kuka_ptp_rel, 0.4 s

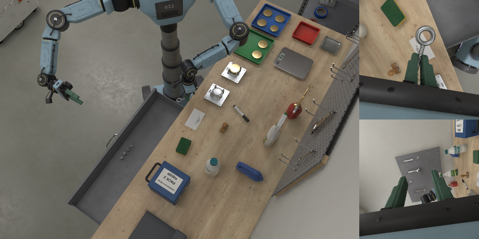R joints 96 84 -129 67 27 69 -31, 462 -531 1311, 71 71 1, 0 0 -100, 45. L joints 82 16 -98 90 69 -71 173, 489 5 1157, 25 -11 -96, -97 -9 -24, 6. Torso joints 562. Camera 1256 -148 2656, -40 5 -92, 20 98 -3

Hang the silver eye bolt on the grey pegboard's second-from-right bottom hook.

R: PTP_REL {A1 -0.03, A2 -0.08, A3 -0.01, A4 -0.32, A5 0.03, A6 0.23, A7 0.13}
L: PTP_REL {A1 -11.54, A2 7.69, A3 19.10, A4 4.54, A5 -12.53, A6 -9.75, A7 -0.48}
L: GRIP(0.0)
